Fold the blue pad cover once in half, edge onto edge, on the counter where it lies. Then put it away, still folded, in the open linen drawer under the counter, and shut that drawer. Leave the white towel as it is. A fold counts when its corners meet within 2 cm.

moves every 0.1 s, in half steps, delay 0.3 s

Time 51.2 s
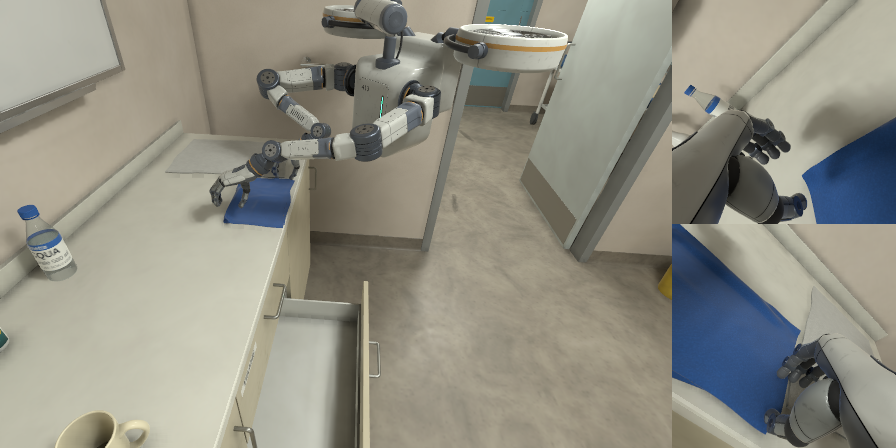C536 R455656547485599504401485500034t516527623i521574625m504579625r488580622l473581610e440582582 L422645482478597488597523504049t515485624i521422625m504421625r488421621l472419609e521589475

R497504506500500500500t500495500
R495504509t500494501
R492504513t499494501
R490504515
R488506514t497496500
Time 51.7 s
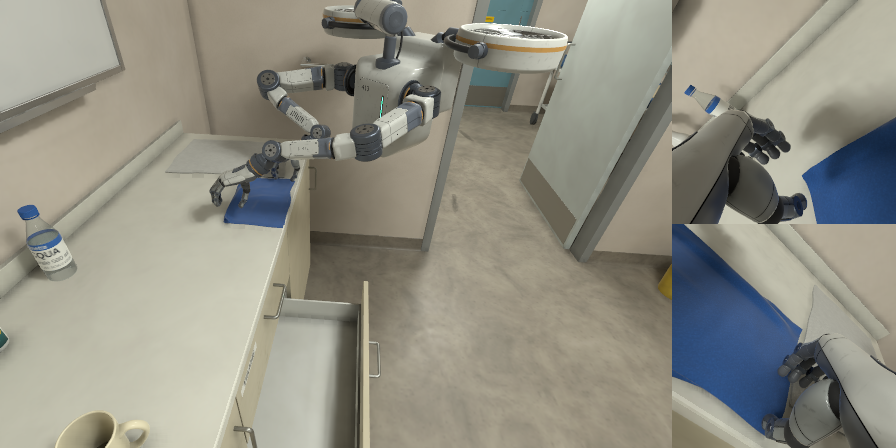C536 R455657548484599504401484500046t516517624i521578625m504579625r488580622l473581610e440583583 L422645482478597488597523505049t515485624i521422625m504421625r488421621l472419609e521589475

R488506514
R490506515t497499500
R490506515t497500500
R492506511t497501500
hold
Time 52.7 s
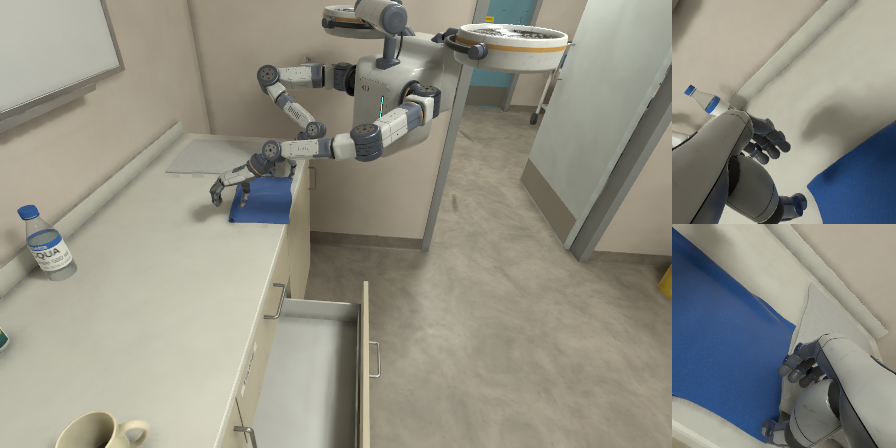C536 R451656552485599504401485500050t513513624i521578625m504579625r488580622l473581610e439581590 L422645482478597488597523505049t515485624i521422625m504421625r488421621l472419609e521589475

R500494500
hold
hold
R492498497500496500500 L502502500502496498500i500499500r500499500
R484498496500488498500i500501500 L506506503503490496500l500499500
R471498492501480494500 L509510507505482495500
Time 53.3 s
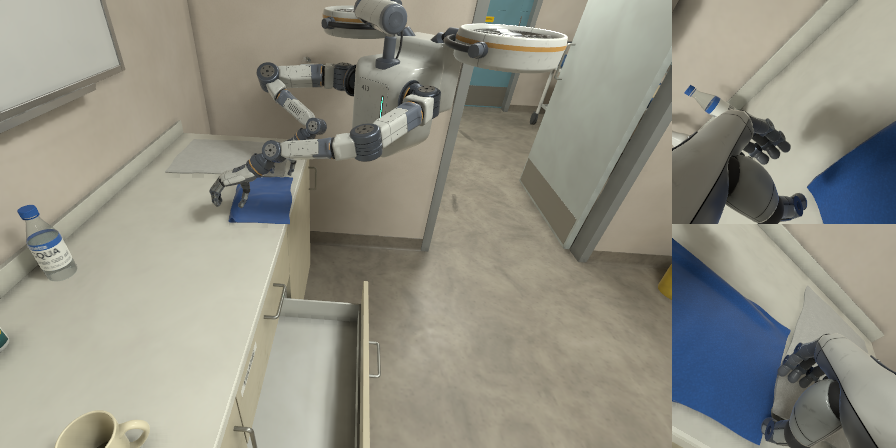C536 R451653552484599504401484500049t515515624i521578625m504579625r488580622l473581610e439579591 L422645482478597488597523504049t515485624i521422625m504421625r488421621l472419609e521589475

R463500489499474492500t500499500m500501500r500501500l500501500 L513512510507476493500t500501500m500499500r500499500
R456498486499468492500e509482578 L515512510509472493500
R454498486499464492500i500501500e517496585 L517514508509470491500i500499500l500499500
R452496485499464494500e520500577 L517516508509470491500
R452496485499466494500e521506567 L517514508509472491500r500499500
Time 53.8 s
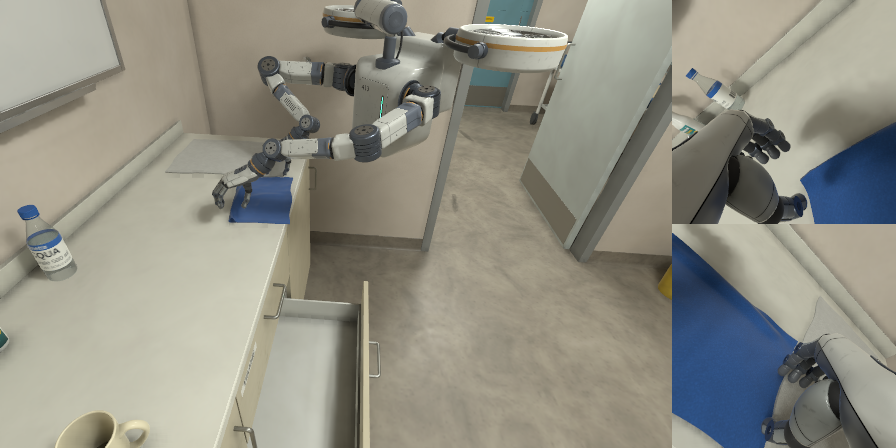C536 R445653550487599502402488486050t515514624i521579625m504579625r488580622l473582610e440574599 L424647483483598489597519517049t515486624i521421625m504421625r488420621l472418609e521590476

R452496485501464492500e521506555 L517514510509470491500
R453498488501466492500e518508545 L517514508509472491500
R457500488499470494500e512508528 L515516506507474491500
R467506489499474496500e506510517 L513518506507478493500
R479512493498484498500e501506504 L507520505505486497500
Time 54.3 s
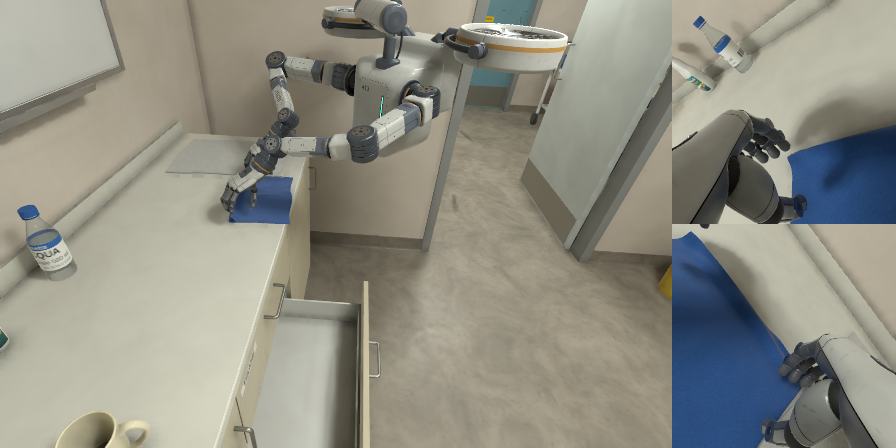C536 R434652546493600500409494458051t515514624i521580625m504580625r488580622l473582610e444574618 L428650486492599494590510542051t515486624i521420625m504420625r488419621l472417609e519592479

R490520499500492498500e498508498 L504524503502494498500
R496522497e499514496 L502524500e501508504
R498522500 L500524500
R500518500 L498518500
R500512500 L500514500
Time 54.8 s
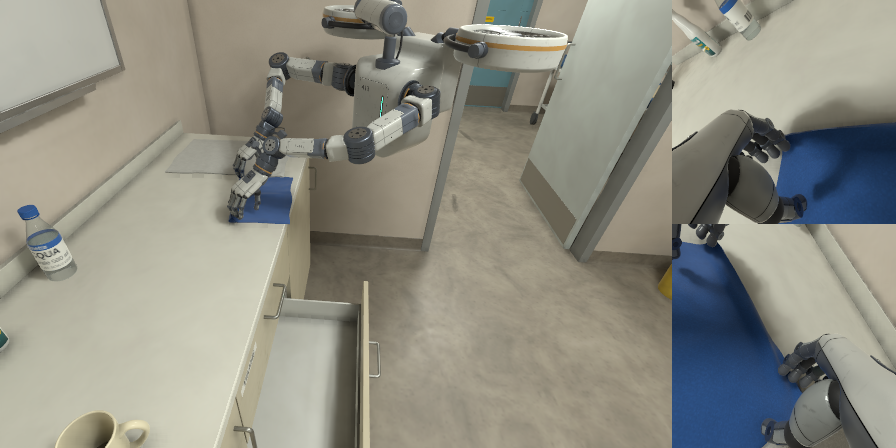C536 R425654544499600499422498438051t515514624i521580625m504580625r488580622l473582610e446576621 L432656488498600499580502559051t515486624i521420625m504420625r488419621l472417609e517594482

R500506500 Lm500499500
hold
Rt501499500
Lt501501500
Rt501505500i500495500m500495500r500495500l500497500 Lt501495500i500505500m500504500r500505500l500505500
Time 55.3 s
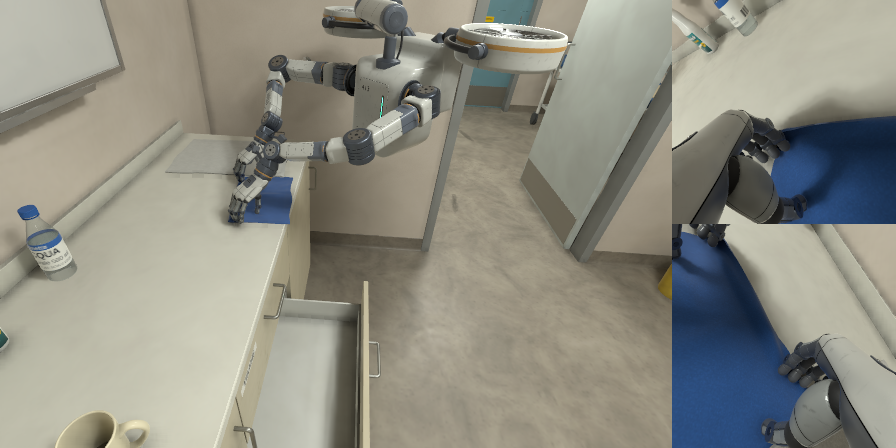C536 R425658544499600499422498438051t514514624i521580625m504580625r488580622l473582610e446578620 L432659488498600499580502559051t515486624i521420625m504420625r488419621l472417609e517596483

hold
Ri500495500m500495500r500495500l500497500 Lt500495500i500505500m500505500r500505500l500505500
Rt501505500i500495500m500495500r500494500l500497500 Li500505500m500505500r500505500l500505500
Ri500495500m500495500l500497500 Lt500496500i500505500m500504500r500505500l500505500
Rt501505500i500495500m500495500r500494500l500497500 Lt500495500i500505500m500504500r500505500l500505500
Rt501500500i500495500m500495500r500494500l500497500 Lt501500500i500505500m500504500r500505500l500505500
Ri500495500m500495500r500494500l500497500 Li500505500m500504500r500505500l500505500
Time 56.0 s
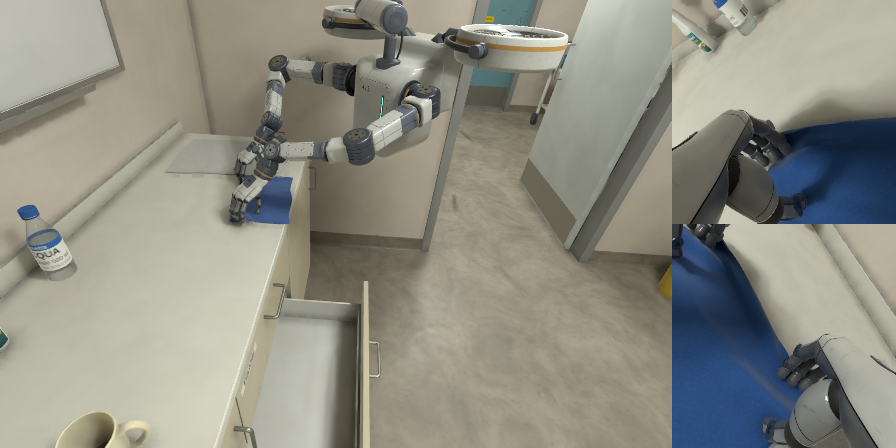C536 R425658544499600499422499438044t514515624i521575625m504575625r488575622l473579610e446578620 L432659488498600499580502559044t515485624i521425625m504425625r488424621l472423609e517596483

Ri500495500m500495500r500494500l500497500 Li500505500m500504500r500505500l500505500
Ri500495500m500495500r500494500l500496500 Li500505500m500504500r500504500l500505500
Ri500495500m500495500r500494500l500496500 Li500505500m500504500r500505500l500505500
Ri500495500m500495500r500494500l500496500 Li500505500m500504500r500504500l501505500
Ri500494500m500495500r500494500l500495500 Li500505500m500504501r500505500l501505500
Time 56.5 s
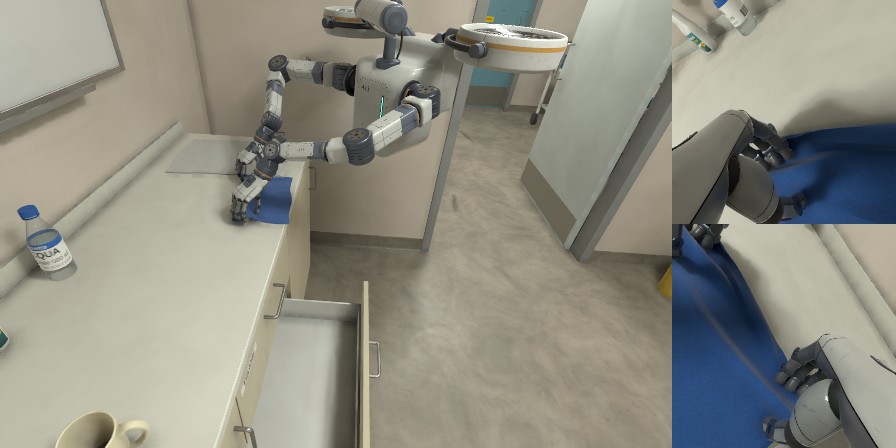C536 R425658543499600499422498438036t515516624i521567625m504567625r488565622l473574610e446578620 L432659488498600499580502559037t515485624i521433625m504431625r488433621l472431609e517596483

Ri500494500m500495500r500494500l500495500 Li500506500m500504501r500505500l500505500
Ri500494500m500495500r500494499l500494500 Li500506499m500504500r500505500l500505500
Ri500494500m500495500r500494499l500494500 Li500506500m500505500r500505500l500505500
Ri500493500m500495500r500494500l500494500 Li500505500m500505500r500505500l500505500
Ri500493499m500494500l500494500 Li500505500m500504500r500505500l500505500
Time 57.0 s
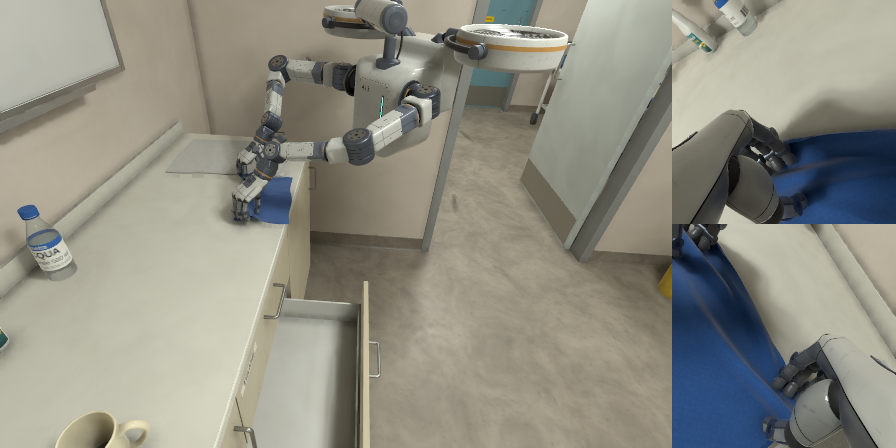C536 R425658543499600499422498438029t515516624i521560626m504559625r488556622l472567610e446578620 L432659488498600499580502559031t515485624i521440626m504438625r488440621l473439609e517596483

R502506502500500500500i500492498m500494500l500494500 Li500506499m500505500r500505500l500505500
Rm500494499l500494500 Li500506499m500504500r500505500l500505500
Rt501520497i499492497m500497498l500492499 Lm500504500r500505500
Rt503536491i498485493m501493496 Lm500504500
Rt505545483i497480489m501491494 Lm500504501
